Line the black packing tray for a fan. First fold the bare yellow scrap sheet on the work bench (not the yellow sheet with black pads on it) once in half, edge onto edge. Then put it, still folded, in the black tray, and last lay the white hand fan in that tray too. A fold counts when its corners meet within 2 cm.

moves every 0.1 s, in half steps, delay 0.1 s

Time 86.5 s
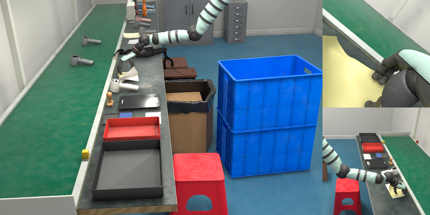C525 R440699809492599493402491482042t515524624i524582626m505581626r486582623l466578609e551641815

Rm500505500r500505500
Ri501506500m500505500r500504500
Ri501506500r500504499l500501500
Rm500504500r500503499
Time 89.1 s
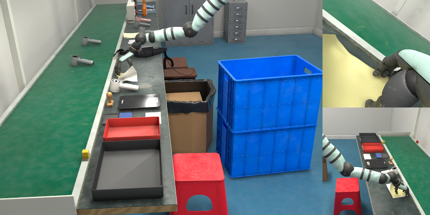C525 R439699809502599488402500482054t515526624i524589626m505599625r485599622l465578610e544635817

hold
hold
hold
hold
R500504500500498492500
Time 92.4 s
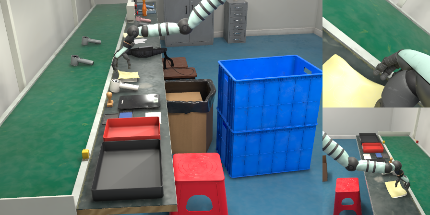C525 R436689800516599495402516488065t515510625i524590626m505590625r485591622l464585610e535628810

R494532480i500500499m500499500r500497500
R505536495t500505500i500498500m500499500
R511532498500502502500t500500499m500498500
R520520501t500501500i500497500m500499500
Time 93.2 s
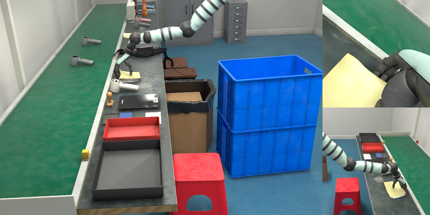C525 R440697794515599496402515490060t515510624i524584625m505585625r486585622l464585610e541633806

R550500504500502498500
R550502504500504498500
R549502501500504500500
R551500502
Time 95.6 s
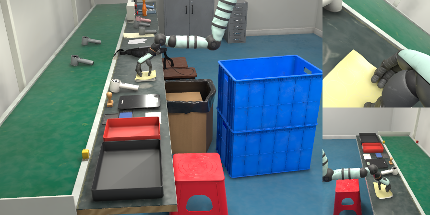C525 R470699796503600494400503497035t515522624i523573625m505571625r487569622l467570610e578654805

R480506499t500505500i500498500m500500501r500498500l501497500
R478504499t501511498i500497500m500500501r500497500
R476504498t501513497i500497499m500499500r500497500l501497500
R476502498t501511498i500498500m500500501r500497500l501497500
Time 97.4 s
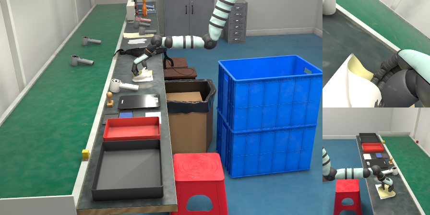C525 R463699795498600493400498497024t516527625i522566625m505565625r488561622l469562609e572652805

R504500501498500516500
R502502500498500510500t499497500i500503500m500504500r499507500l498509500
hold
Rt499496500r499507500
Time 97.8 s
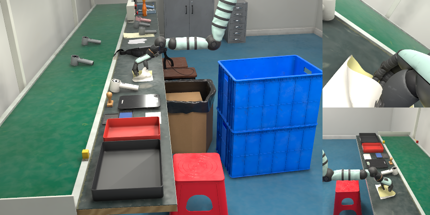C525 R463698795489599492401489497026t516526624i522568625m505567625r488564622l468567610e578654805

hold
Rt499496500i500501500m500502500r500503500l500501500
R500502500t499492500i500504500m500505500r500505500l499504500
R498502500t499488499i501508500m500508500r499508500l498507500
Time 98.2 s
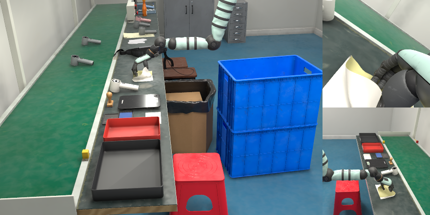C525 R463698795489599492401489497031t515524624i523570625m505570625r487570622l467571610e578654805

R494502501500500498500t499484499i501510500m500510500r499510500l498509500
R494502501t500483499i501509500m500509500r499509500l498508500
R494502501500500498500t500486500r499508500
R494502499501500496500t500491500i500502500m500502500r499506500
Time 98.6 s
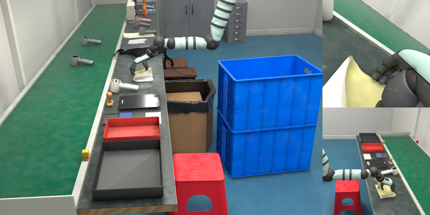C525 R461698795490599492401490497057t515509623i524581625m505581625r486581622l465581610e576653805

R494502499t500496501i500499500m500499500r500501500l500499500
R494502499499500498500t501506501i500496500m500498500r501494500l501496500
R496502499t501513501i500494500m500497500r501492500l501494500
R494502501500500498500t501515500i500494500m500497500
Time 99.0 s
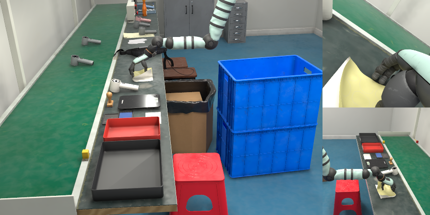C525 R460699795493599492400492497059t515507624i523580625m505581625r486581622l465579610e574652805

Ri500495500m500497500r500495500l501496500
Rm500497500r500495500l501496500
Rt500506500i500498500m500496500r501494500l501495500
Rt500504500r501494500l501496500
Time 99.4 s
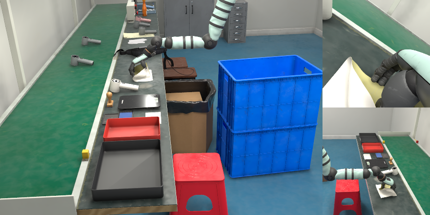C525 R460699795494599492400493497045t516516624i523574625m505577625r487575622l466574610e572652805

Rt500502500i500499500m500497500r500494500l501497500
Ri500499500l501497500
Rt499502500i500499500m500498500r500496499
Ri500499500r500496499
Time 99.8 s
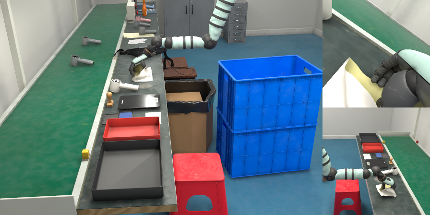C525 R460699795493599492400493497042t516516625i523573625m505573625r487570622l467569610e572652805

Rl500499500
Ri500499500m500499500l500499500
Rr500499500l500499500
Rr500499500l500499500
R498502501500500498500r500499500l500499500
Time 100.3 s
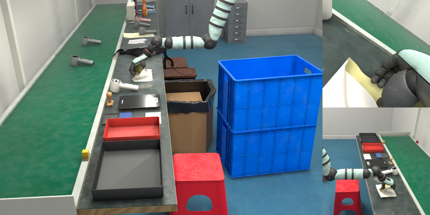C525 R460699795494599492400493497040t515517625i523571625m505572625r487567621l468568610e572652805

R496502501498500491500i500499500r500499500
R494504501498500483500m500499500
R492502500497498477500t500502500l500499500
R494500501499498471500
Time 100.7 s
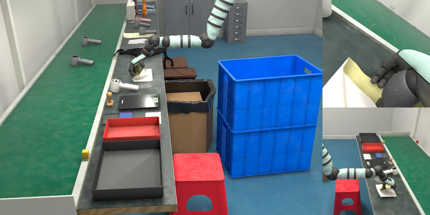C525 R459699795503600491400502497039t515517625i523570625m505571625r488565621l468567610e568650806

R494500501501498469500r500500501
R496500499501498471500t500502500m500500501l500499500
R498500500499500477500i500499500m500500501
R500500500500500484500r500499500
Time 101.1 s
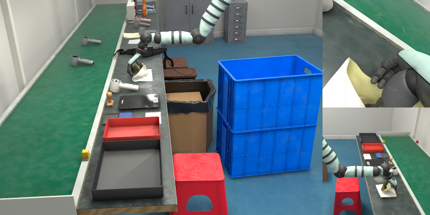C525 R458698795523597491403523495036t515519625i523570625m505570625r488565622l468566610e555644808

Rm500499500l500499500
Rt500501499i500499500m500499500
Rr500499500
R502502500t500501500
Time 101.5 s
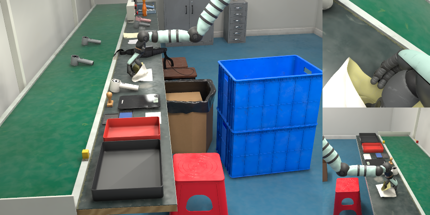C525 R458698795528596491404528495034t515520624i522569625m505570625r488564622l468565610e551641808

hold
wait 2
Rl500499500
R502500500
R502492500
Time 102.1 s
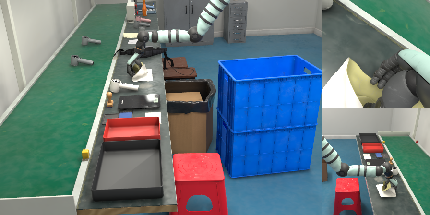C525 R458698795528596491404528495034t515520624i522568625m505570625r488563622l468564610e551641808

R500482500m500499500
R496472499501500502500t500501500
R492468500503500505500
R492466498504500507500t500502500i500502500m500502500r500502500l499503500
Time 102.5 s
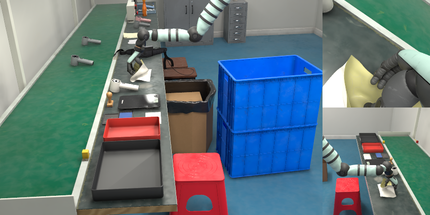C525 R458694795527596492404527496033t515521624i522568625m505569625r488563622l468564610e550641809

R490462498504500507500t500498500i501506500m500506500r499507500l498511500
R492464498504498507500t500494500i501509500m500509500r499513500l497512500
R492468500504498507500t500491500i501510500m500510500l497512500
R496484499t500492500i501508500m500508500r499509500l498508500
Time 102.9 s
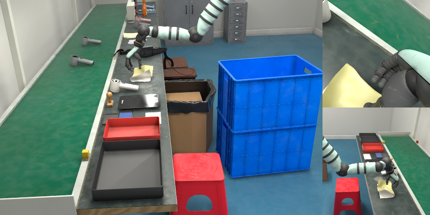C525 R456686795522597495402522496040t515519624i523574625m505575625r487571622l466573610e551641808

Rr499508500l499506500
hold
R500500500
hold
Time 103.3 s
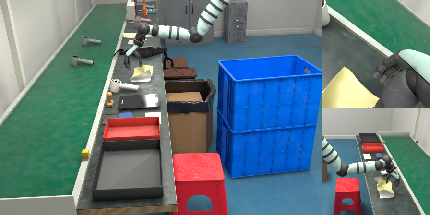C525 R455684795520598496402520496056t515512624i524582625m505583625r486582622l465583610e551641807

R500504498500502502500t500498500i500502500m500501500r500502500l500502500
R503520497499506506500t500495500i500505500m500505500r500505500
R507536496498510508500
R507542496500512508500l500502500
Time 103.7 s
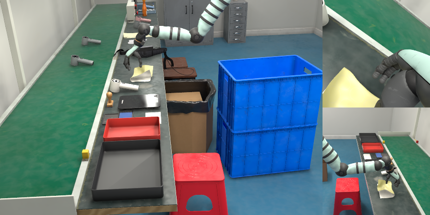C525 R455686795519598495402518498060t515509624i524584625m505584625r486585622l464585610e553643806

R505542497500510508500
R509538498501508506500l500502500
R514532501
R519520498
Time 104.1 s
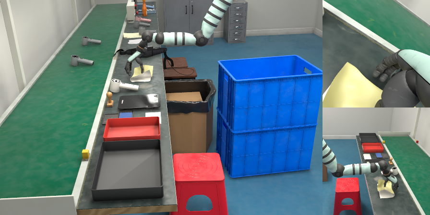C525 R457695794513599493401513505065t515507624i524587625m505587625r486587622l464587610e560646803

R524508502
R533502502
R541500501
R543500502
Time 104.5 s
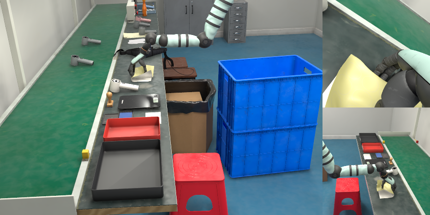C525 R462698794512599494401513506066t515507624i524587625m505587625r486587622l463587610e565649803

R545500502
R545500502
R545502502500498498500
R543500502
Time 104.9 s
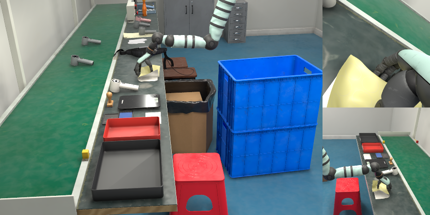C525 R472697795512599494401513506066t515507624i524587625m505587625r486587622l463587610e575653803

R543500502
R543500500
R541500501500498500500
R526500502
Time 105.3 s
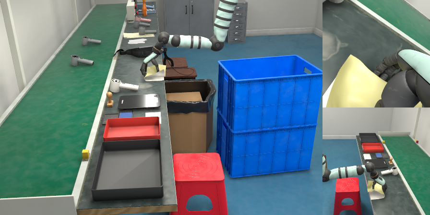C525 R482698795513599494401513505066t515507624i524587625m505587625r486587622l463587610e584655804

hold
R500500498
hold
hold
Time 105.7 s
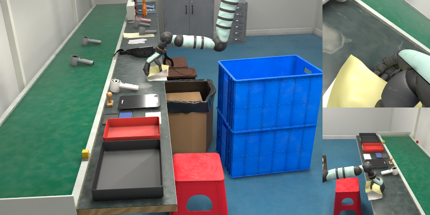C525 R485697795513599494401513504066t515507624i524587625m505587625r486587622l463587610e587656804

hold
hold
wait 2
R504494501t500503500i500496500m500497500r500497500l500498500
R508486502501498502500i500498500m500499500r501494500l501495500
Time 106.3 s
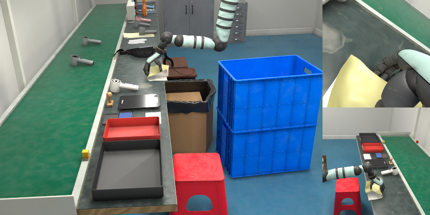C525 R485698795513599494401513504066t515507624i524587625m505587625r486587622l463587610e587656804

R506468501503494507500t500507500i500496500m500498500r501494500l501494500
R506452501506492510500t500502500i500499500m500498500r500499500l500500499
R536460504505494515500t500503500i500497500r500498500l500499500
R573482503504494519500t500499500i500500501r500502500l500502500
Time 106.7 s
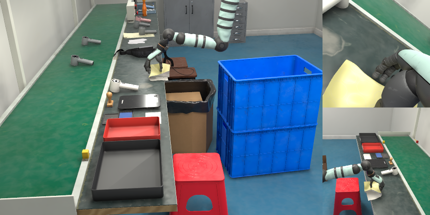C525 R487691796508600497400508501057t515512624i524583625m505585625r486582622l465582610e590656804

R597502508504496519500
R585508506503496523500i500501500
R554516505501496529500t500499500
R528526503500498533500
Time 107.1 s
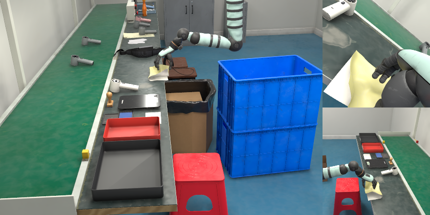C525 R503689797492600500400492497057t515511624i524583626m505584625r486584622l464584610e615656805

R510532500498500536500
R504534499498500536500
R504534501498500534500
R502532500498502536500
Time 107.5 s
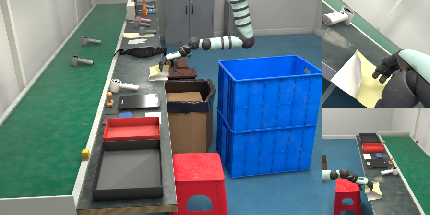C525 R506695797467594499406467496058t515511624i524583625m505584625r486584622l464584610e631653806

R502526500498502536500
R500522500499500537500
R498520500499500537500
R498520500498500534500
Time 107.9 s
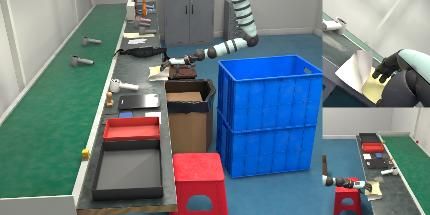C525 R505701797443582498418443497058t515511624i524583625m505584625r486584622l464584610e636651806

R498516500499500529500
R498512500499500522500
hold
hold
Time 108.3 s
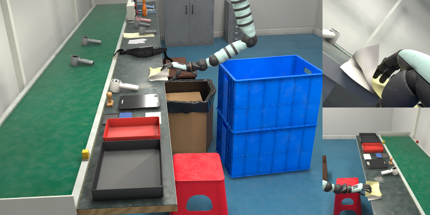C525 R504704797426567498433426498058t515511624i524583625m505584625r486584622l464584610e634652806

R500500500500500500500
hold
R498500500t500502500i500498500m500499500r500498500l500499500
R496496499t500505500i500495500m500495500r500495500l501496500
R496492501
R496490501t500504500i500495500m500495500r500495500l501497500
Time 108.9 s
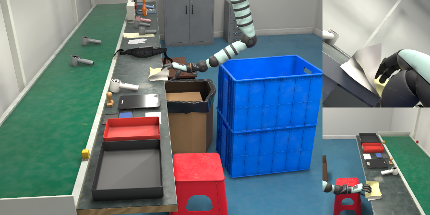C525 R504704797425566498434425498054t515512624i524581625m505582625r486582622l465582610e633652806

R496492499t500504500i500495500m500495500r500495500l501496500
R494490499t500504500i500495500m500496500r500495500
R494490501t500504500i500495500m500496500r501494500l501497500
Rt500504500i500495500m500496500r501494500l501496500
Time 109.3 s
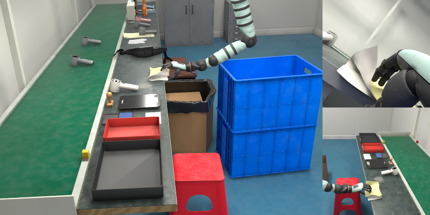C525 R503701797425566498434425498042t515518625i523575625m505576625r487575622l466577610e633652806

Rt500504500i500495500m500496500r501494500
Rt500504500i500495500m500496500r501494500l501496500
Rt500505500i499495500m500496500r501494500l501496500
Rt500505500i499495500m500496500r501494500l501496500
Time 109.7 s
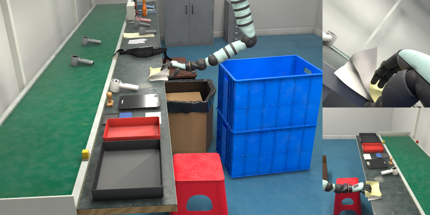C525 R503701797425566498434425498032t515522625i522568625m505571625r487567622l467572610e633652806

Rt500505500i499494500m500496501r501494500l501495500
Rt500505500i499494500m500496501r501494499l501495500
Rt500505500i499494500m500495500r501494499l501494500
Rt500505500i499494500m500494500r501494500l501494500
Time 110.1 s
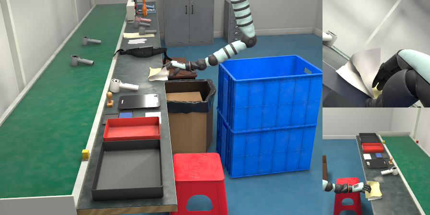C525 R503701797425566498434425498020t515528625i522561626m505566626r488560622l468566610e633652806

Rt500505500i499494500m500494500l501494500
Rt500505500i499494500m500494500r500495500l501494500
Rt500506499i499493499m500494499r501494500l501494500
Rt500506500i499493499m500494500r501494500l501493500
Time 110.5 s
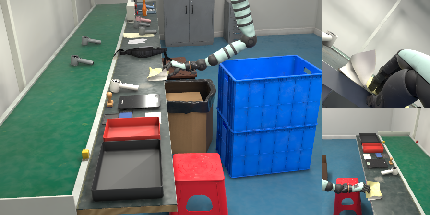C525 R503701797425566498434425498007t515534625i521554626m505558626r489553622l469559610e633652806

R500500500t500506500i499493498m500495500l501493499
Rt500507500m500495500l501494499
Rt500502499i500497499m500494500
Rt501509497i500496498m500498499
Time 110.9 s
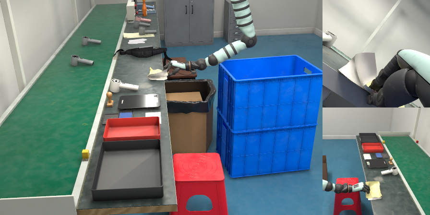C525 R503700797425566498434425498001t515535626i521551626m505552626r489550623l471550609e633652806

Rt501515496i499493498m500498498l500499500
Rt502519494i499492497m500497498
R502502500t502519494r500498499
R500490500r500496498e499486498
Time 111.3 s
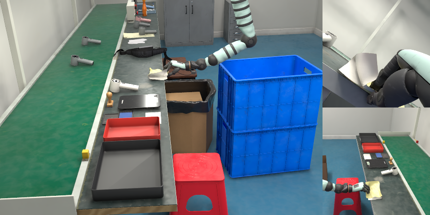C525 R503700797425566498434425498000t515536626i521551626m505552626r489549623l472549609e633652806

R502474500e498470500
R500460500500500500500e500460500
R500450500e504458499
R500448500e504458499
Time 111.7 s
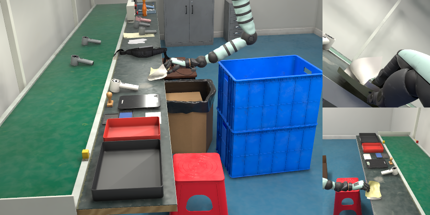C525 R503695797425566498434425498000t515537625i521551626m505550625r489548622l472548609e633646806

R500456500e502458500
R500462500e500460500
R500462500e500460500
R500462500e500460500
